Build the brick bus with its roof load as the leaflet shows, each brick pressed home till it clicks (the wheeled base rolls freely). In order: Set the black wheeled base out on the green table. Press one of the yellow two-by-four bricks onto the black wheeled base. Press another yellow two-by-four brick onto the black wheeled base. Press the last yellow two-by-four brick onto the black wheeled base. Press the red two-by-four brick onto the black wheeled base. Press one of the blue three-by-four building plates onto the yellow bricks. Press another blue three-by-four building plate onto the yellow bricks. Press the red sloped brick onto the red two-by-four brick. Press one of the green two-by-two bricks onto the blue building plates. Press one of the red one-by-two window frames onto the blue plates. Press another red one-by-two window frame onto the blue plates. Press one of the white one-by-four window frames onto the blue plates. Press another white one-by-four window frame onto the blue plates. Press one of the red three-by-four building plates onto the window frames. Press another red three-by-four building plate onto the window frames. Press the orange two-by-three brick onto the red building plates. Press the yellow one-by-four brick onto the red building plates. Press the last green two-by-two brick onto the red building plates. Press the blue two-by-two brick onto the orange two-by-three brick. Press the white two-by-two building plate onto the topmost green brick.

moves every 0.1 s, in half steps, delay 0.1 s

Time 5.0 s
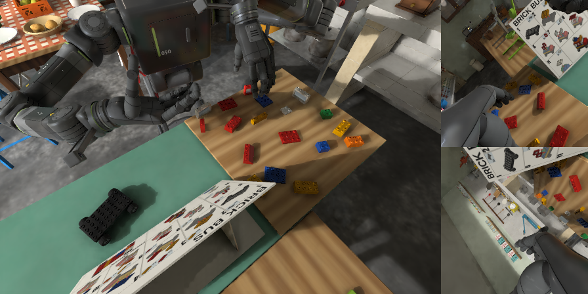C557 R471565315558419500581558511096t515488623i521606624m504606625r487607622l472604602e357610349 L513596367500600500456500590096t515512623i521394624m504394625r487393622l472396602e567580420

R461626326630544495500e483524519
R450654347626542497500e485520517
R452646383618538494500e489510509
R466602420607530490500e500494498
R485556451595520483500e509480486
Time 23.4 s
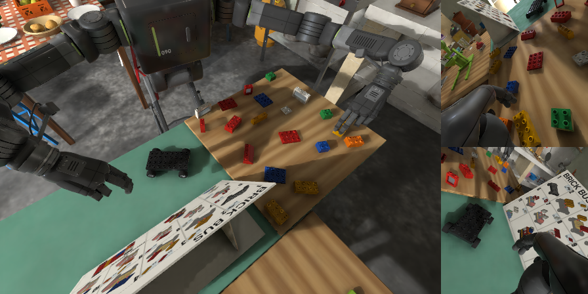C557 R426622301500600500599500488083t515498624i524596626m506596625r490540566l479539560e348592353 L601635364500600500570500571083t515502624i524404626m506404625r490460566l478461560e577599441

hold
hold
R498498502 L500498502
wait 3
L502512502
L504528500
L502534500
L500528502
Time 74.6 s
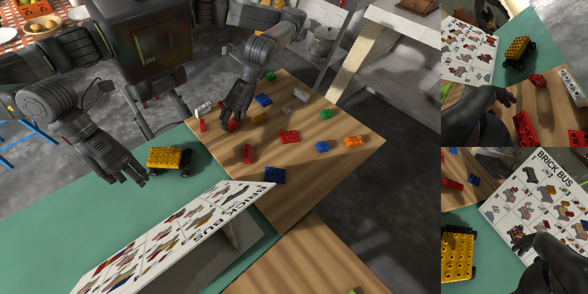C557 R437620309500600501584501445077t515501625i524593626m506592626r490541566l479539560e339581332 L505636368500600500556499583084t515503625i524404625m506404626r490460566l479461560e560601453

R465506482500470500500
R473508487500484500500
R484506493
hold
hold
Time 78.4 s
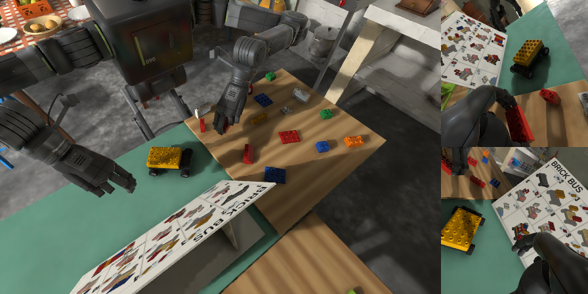C557 R429622303500600500594500467077t515501625i524593626m506592626r490541566l479539560e334585336 L495632356499600500542500591057t515491625i523419625m507418625r490460559l479461554e555599433

L420494416498458498500e440482379
L424500420498462500500r500499499l500499499e434484390
L432504428498468500500
L441508439498474500500
L456512454498484500500r499499499l500499499
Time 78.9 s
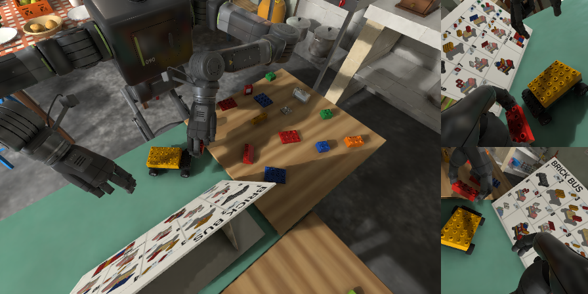C557 R429622303501600501594500467077t515501625i524593626m506592626r490541566l479539560e334585336 L477632337500600501512499599057t515491625i523419625m507418625r490459557l478459552e542596410

L470512468498492500500
L483510481
L492504494r500498499
hold
hold
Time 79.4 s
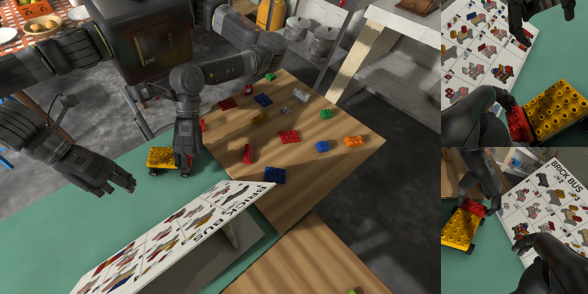C557 R429622303501600501594500467077t515501625i524593626m506592626r490541566l479539560e334585336 L470635329500600500504500600057t515491625i523419625m507418625r490458556l478458551e534597402

hold
hold
L496500506502500502500
L490502507
L492504508
hold
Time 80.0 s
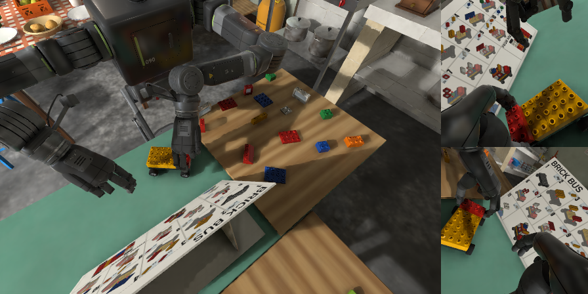C557 R429622303501600501594500467077t515501625i524593626m506592626r490541566l479539560e334585336 L468635329499600501505499600057t515491625i523419625m507418625r490457556l478458551e533598401

L502502504
L502502502
L500504502
L500502502
L500504502
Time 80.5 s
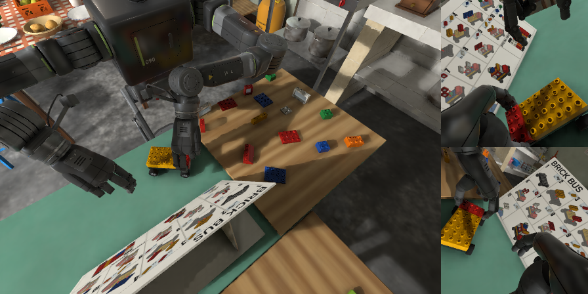C557 R429622303501600501594500467077t515501625i524593626m506592626r490541566l479539560e334585336 L468637330499600501504499600057t515491625i523419625m507418625r490457556l478458551e533599402

L500508502
L500512502
L502520502502498500500
L502528502
L502532504504500500500t504458489i499521497m499520495
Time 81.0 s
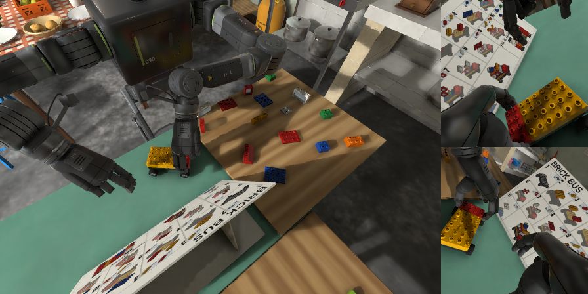C557 R429622304501600500594500467077t515501625i524593626m506592626r490541566l479539560e334585336 L468638329499600500504500600057t514491625i523419625m507419625r490457556l478458551e533599402

L502530504
L502520504
L502502504
L502492504500500500500t503460491i498520497m499519495
L502490504498500500500e500490500
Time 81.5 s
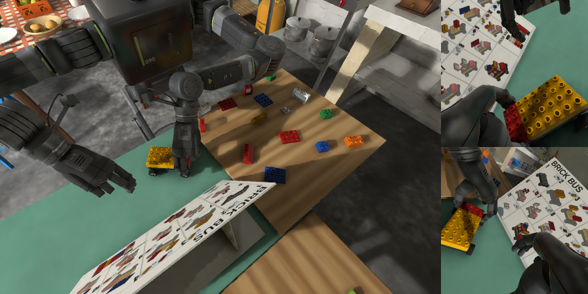C557 R429622303501600501594500467077t515501625i524593626m506592626r490541566l479539560e334585336 L468639329499600501504499600057t515491624i524419625m507419625r490457556l478458551e533600402

Lt503462492i498519497e500490500
L500494504t503463492m500518495
Li499518497
Lt503464493
hold
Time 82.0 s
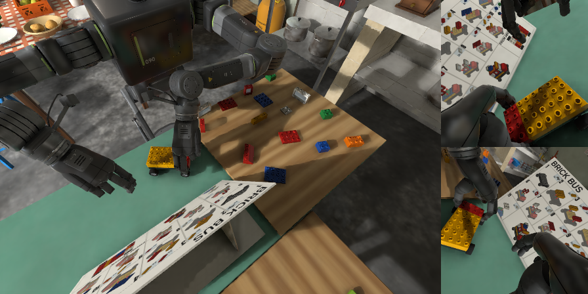C557 R429622303501600500594500467077t515501625i524593626m506592626r490541566l479539560e334585336 L468638330499600501504499600057t515491624i524419625m507419625r490457556l478458551e533599402

hold
hold
Ri500501500m500499499
Rt500497500i498504500m499485496
Rt500492500i495509500m499465482
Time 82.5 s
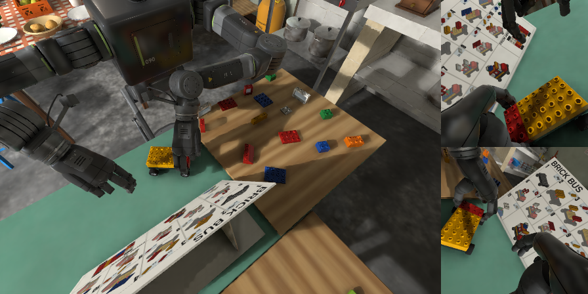C557 R429622303501600501594500467076t515500625i524594626m506589625r490541566l479539560e334585336 L468638330499600501504499600057t515492624i524419625m507419625r490457556l478458551e533599402

Rt500489499i493511499m499458463
Rt500490498i493508498m501468455
hold
Rm501496489
Rt500499500m500499495
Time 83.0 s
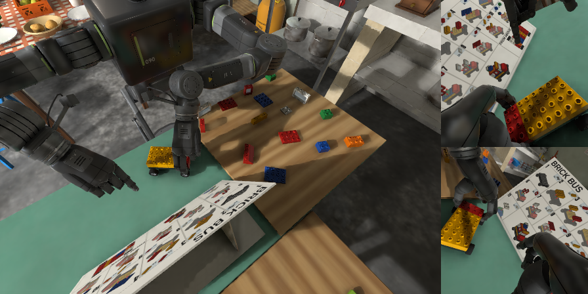C557 R429622303501600501594500467072t515488623i515605624m506544577r490541566l479539560e334585336 L468638330499600501504499600057t515492624i524419625m507419625r490457556l478458551e533599402

hold
hold
Rt500511502i500495502 Lt501481498i499509499m499509498
Rt500513502i500489502 Lt500501500i500501500m500501500
Rt500514501i500489501 Li500499500m500499500
